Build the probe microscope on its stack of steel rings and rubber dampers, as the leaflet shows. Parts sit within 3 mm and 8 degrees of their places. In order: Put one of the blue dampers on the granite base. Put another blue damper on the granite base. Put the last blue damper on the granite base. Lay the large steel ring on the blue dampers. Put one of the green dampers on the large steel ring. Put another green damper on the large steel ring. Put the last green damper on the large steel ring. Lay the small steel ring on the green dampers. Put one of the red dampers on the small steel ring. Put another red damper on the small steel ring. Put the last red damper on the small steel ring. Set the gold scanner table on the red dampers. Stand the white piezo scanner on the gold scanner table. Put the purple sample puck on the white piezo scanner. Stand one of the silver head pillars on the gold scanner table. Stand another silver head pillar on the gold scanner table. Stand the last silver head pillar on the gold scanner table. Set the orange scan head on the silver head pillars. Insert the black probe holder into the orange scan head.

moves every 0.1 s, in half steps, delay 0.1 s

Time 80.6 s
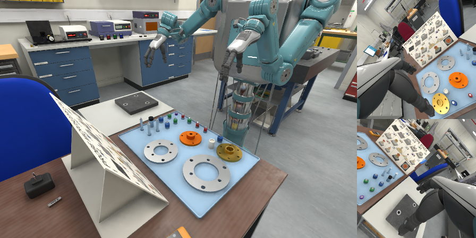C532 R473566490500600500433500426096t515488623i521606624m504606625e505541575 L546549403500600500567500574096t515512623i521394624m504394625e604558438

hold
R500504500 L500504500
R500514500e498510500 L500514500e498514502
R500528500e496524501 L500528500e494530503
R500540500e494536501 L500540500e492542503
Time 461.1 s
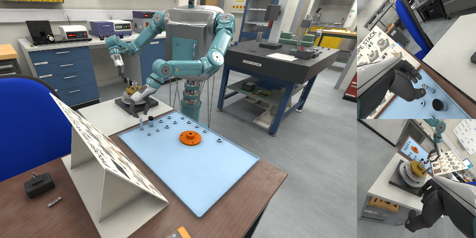C532 R410601533501600500539500408030t516516607i516578608m506544574e416575619 L459606427500600500584500554024t515473624i524433626m507433625e541559477

L496522503
L500522502
L502522500
L502520498
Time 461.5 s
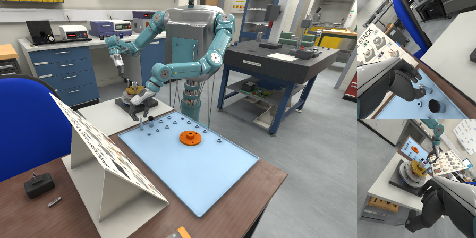C532 R410601533501600500539500408030t516516607i516578608m506544574e416575619 L459611428500600500584500554024t515473624i524433626m507433625e540560478

L500516500
L500510500
hold
hold
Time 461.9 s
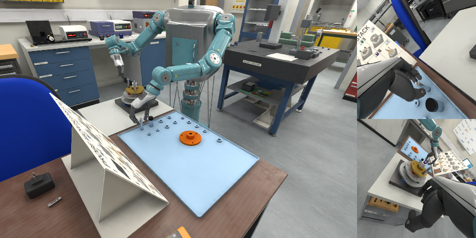C532 R410601533501600500539500408030t516516607i516578608m506544574e416575619 L459614427500600500584500554024t515473624i524433626m507433625e540561479

Lt500498501i500504500m500503500
Lt500496501i500506500m500505500
Lt500496500i500506500m500505500
Lt500494500i500507500m500505500
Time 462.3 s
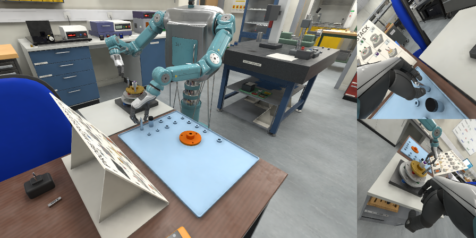C532 R410601533501600500539500408030t516516607i516578608m506544574e416575619 L459614427500600500584500554019t515471625i524437626m507436625e540561479

Lt500494500i500507500m500505500
Li500507500m500505500
Lt500495500i499507500m500506500
Lt500494500i499506500m500506500
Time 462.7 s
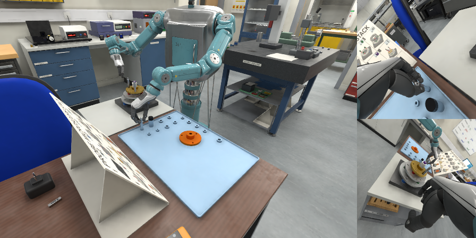C532 R410601533501600500539500408030t516516607i516578608m506544574e416575619 L459614427500600500584500554006t516465625i524445626m507442626e540561479

Lt500496499i499503499m499501499
Lt500491497i499504498m499503498
Lt501486494i499506497m499505496
Lt501486495i498506497m500506497
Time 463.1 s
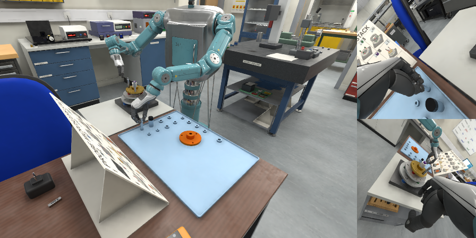C532 R410601533501600500539500408030t516516607i516578608m506544574e416575619 L459614427500600500584500554003t515463625i524447626m506443626e540561479

Lt501486495i498507497m500508496
Lt501487496i498506498
L500498500
L500494500
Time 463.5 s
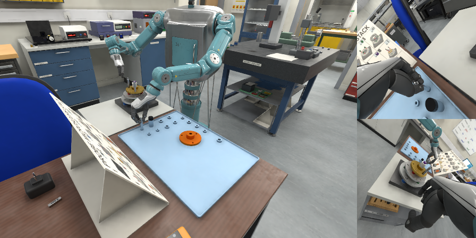C532 R410601533501600500539500408030t516516607i516578608m506544574e416575619 L459614427500600500584500554001t515462624i524448625m507443625e540561479

L500488500
L498484502
L498480502
L498476500
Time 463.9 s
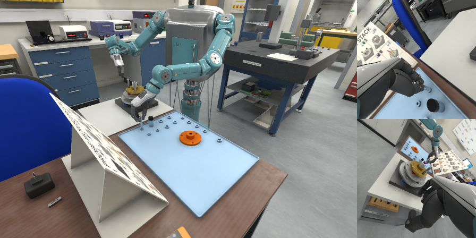C532 R410601533501600500539500408030t516516607i516578608m506544574e416575619 L459612428500600500584500554001t515462624i524449625m507443625e540561479

L500470500
L500462500
L501454504500502500500
L500450512500504500500e512484484
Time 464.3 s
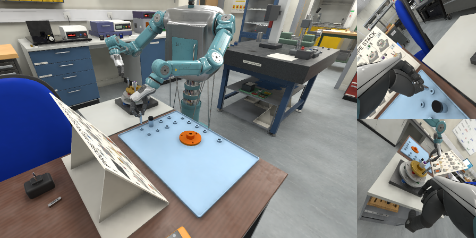C532 R410601533501600500539500408030t516516607i516578608m506544574e416575619 L458605428500600500584500554001t515462624i524449625m507443625e541559477

L499446520500508498500
L502442528500514498500
L502442542500522500500
L506448556502524500500
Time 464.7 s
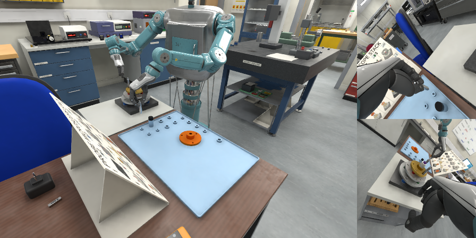C532 R410601533501600500539500408030t516516607i516578608m506544574e416575619 L459593433500600499588500547001t515462624i524449625m507443625e544556475

L504456568502524500500
L504468578502526500500
L501478585502526500500
L499484585500526500500
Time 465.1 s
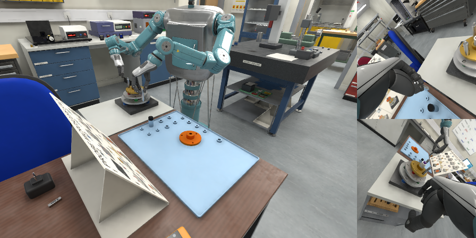C532 R410601533501600500539500408030t516516607i516578608m506544574e416575619 L459585448500600500595500531001t515462624i524449625m507443625e548557473

L497490587500526498500
L493494588502528498500
L489496589502528500500
L487498589502526500500
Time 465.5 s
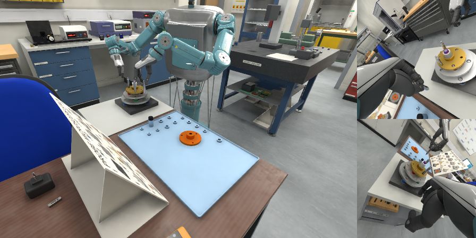C532 R410601533501600500539500408030t516516607i516578608m506544574e416575619 L458582466500600499599500512001t515462624i524449625m507443625e549559475

L484500585502526500500
L480500580502526500500
L477500574500524500500
L474502571500522500500
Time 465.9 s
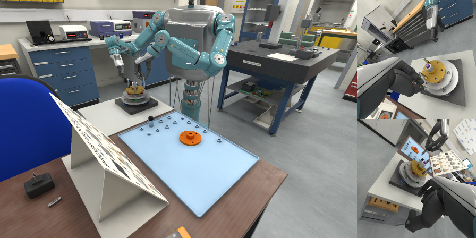C532 R410601533501600500539500408030t516516607i516578608m506544574e416575619 L455582483500600500600500493001t515462624i524449625m507443625e545562477

L475506562500518500500
L474510554500512500500i499504499m499509496
L474516544
L475524536
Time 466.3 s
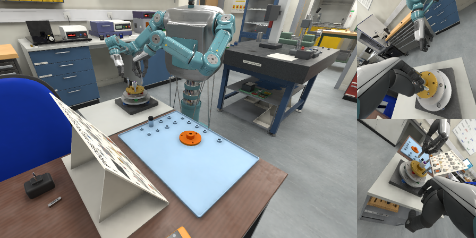C532 R410601533501600500539500408030t516516607i516578608m506544574e416575619 L449584496500600499598499482001t515461624i524449626m506443625e539563481

L483522525
L492512511
hold
hold
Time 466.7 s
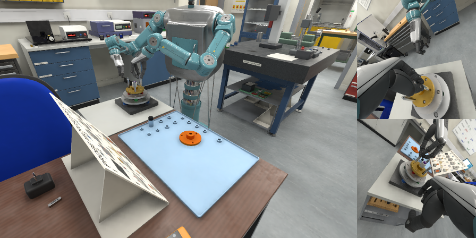C532 R410601533501600500539500408030t516516607i516578608m506544574e416575619 L446588500500600499598499482000t516461624i524449626m506443625e536564484

hold
L502500500502500502500
L504502499503500504500
L506506501503500506500
L506506501503500506500
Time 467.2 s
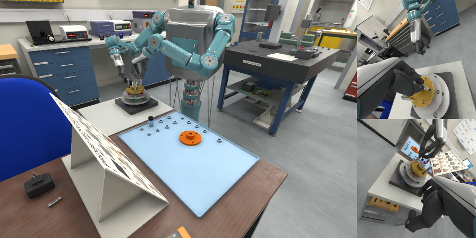C532 R410601533501600500539500408030t516516607i516578608m506544574e416575619 L447588500499600501598501482000t516461624i524449626m506443625e537565484

L504506501501500504500
L502506500500500502500
L500506500
L498506500t500488496
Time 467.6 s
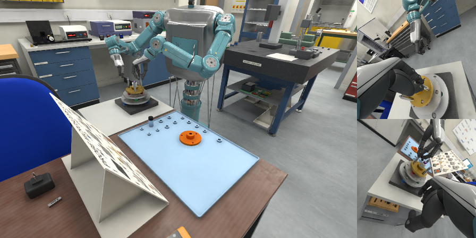C532 R410601533501600500539500408030t516516607i516578608m506544574e416575619 L447589500496600501598504482000t516461624i524449626m506443625e539567484

L498506500
L500506500
L502506500
L502508500
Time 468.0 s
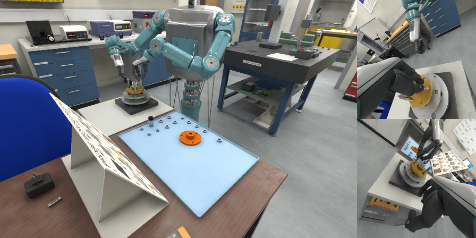C532 R410601533501600500539500408030t516516607i516578608m506544574e416575619 L447591500496600502598504482000t516461624i524449626m506443625e539568484

L500508500
L500506500
L500506502
L500506502
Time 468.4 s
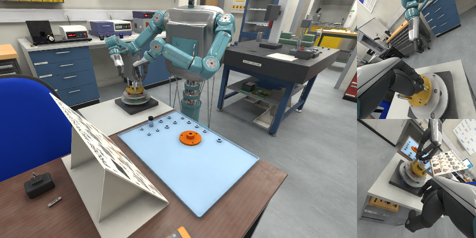C532 R410601533501600500539500408030t516516607i516578608m506544574e416575619 L447592500496600502598504482000t516461624i524449626m506443625e540568484

L500508500
L500500500
hold
hold
L500500500
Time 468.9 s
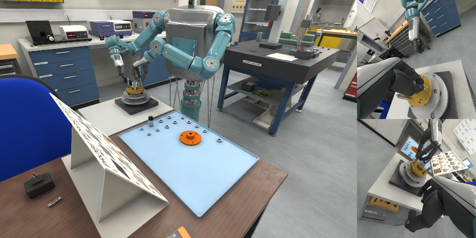C532 R410601533501600500539500408030t516516607i516578608m506544574e416575619 L447592501496600501598504482000t515461624i524449626m506443625e540568484

Lt499489496i499504498m500510496
hold
Lt499494498i499502499m500505498
Lt500499500i500500501m499501500
Lt500501500i500499501m499499500
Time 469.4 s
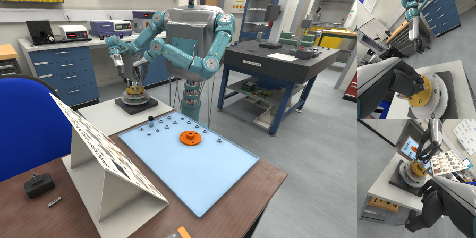C532 R410601533501600500539500408030t516516607i516578608m506544574e416575619 L447592500496600501598504482001t515462624i524449625m507443626e540568484

Lt500501500i500498500m500498500
Lt500502500i500495501m500498500
Lt500503500i499499499m500497500
Lt500508500i500486499m500492499
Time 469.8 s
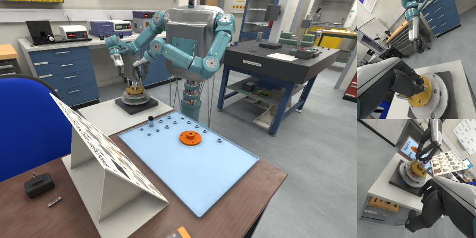C532 R410601533501600500539500408030t516516607i516578608m506544574e416575619 L447592501496600502598504482004t515464625i524449626m506440626e540568484

Li500485500
Lt500505500i501488500m500496500
Li501495499m500501500
hold
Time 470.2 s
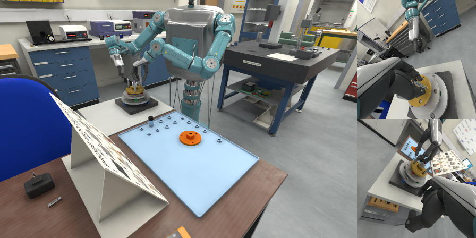C532 R410601533501600500539500408030t516516607i516578608m506544574e416575619 L447592501496600502598504482021t515471625i523436626m506433625e540568484

hold
hold
hold
L500494500
L500488500
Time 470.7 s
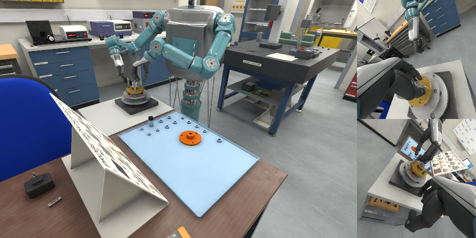C532 R410601533501600500539500408030t516516607i516578608m506544574e416575619 L447592501496600502598504482020t515471625i524436625m506435625e540568484

L500480500
L500474500
L500468500
L502468498
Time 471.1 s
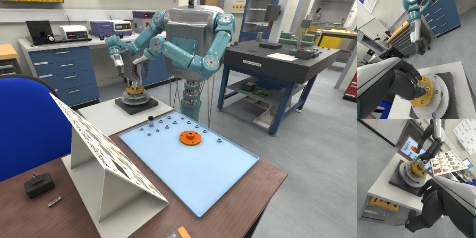C532 R410601533501600500539500408030t516516607i516578608m506544574e416575619 L447588500496600502598504482020t515471625i524436625m506435625e539567484

L510476486
L520486473t500502500i500497500m500498500
L529492463t500508500i500492500m500492500
L532494459t500514500i500487500m500487500
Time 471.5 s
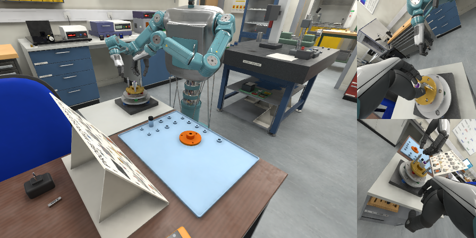C532 R410601533501600500539500408030t516516607i516578608m506544574e416575619 L449583498496600501598504482021t515471625i524435625m506435625e540564481

L534496455500498500500t500515500i500486500m500486500
L535500450500494500500
L536504446500492500500
L540508443500490498500
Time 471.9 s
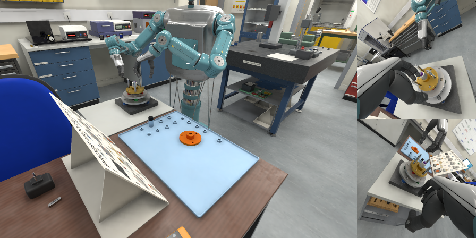C532 R410601533501600500539500408030t516516607i516578608m506544574e416575619 L456582488496600501599504484050t515486625i524420625m506421625e547564478

L543510439500488498500
L545510439500488498500
L549512438500488498500
L551514438500486498500
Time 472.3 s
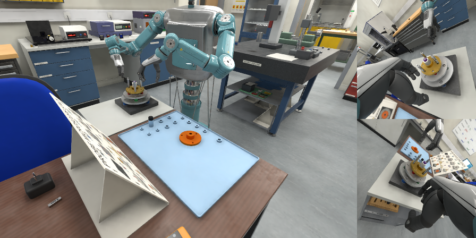C532 R410601533501600500539500408030t516516607i516578608m506544574e416575619 L465584476496600501600504491053t515488625i524419625m506419625e557564476

L551516434500486498500
L550518432500486498500
L552518431500486498500
L554518431500486500500
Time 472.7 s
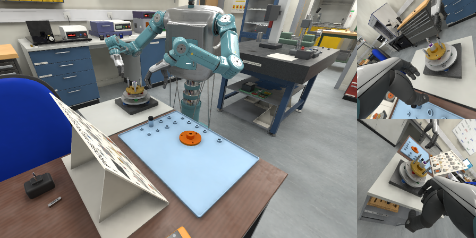C532 R410601533501600500539500408030t516516607i516578608m506544574e416575619 L476587462498600501600502501053t515488625i524419625m506419625e567564474

L555520433500486500500
L554524431498486498500
L553526433498486498500
L551526434500486498500
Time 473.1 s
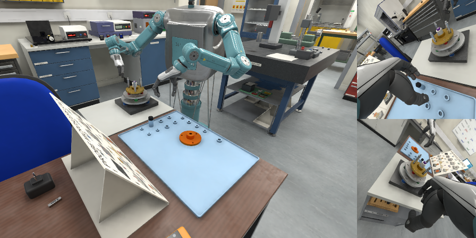C532 R410601533501600500539500408030t516516607i516578608m506544574e416575619 L487592448498600500599502511053t515488625i524419625m506419625e576563474

L549528436500486498500
L549528436500486498500
L547530438500488498500
L543528439498488500500
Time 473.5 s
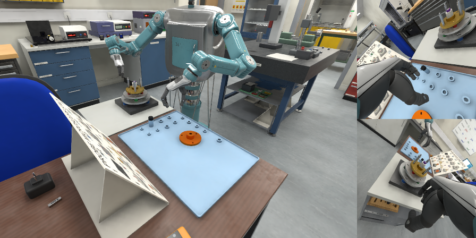C532 R410601533501600500539500408030t516516607i516578608m506544574e416575619 L498597434499600500598501521053t515488625i524419625m506419625e582562475

L540530443498488500500
L539530450500490498500
L536534456
L532534459
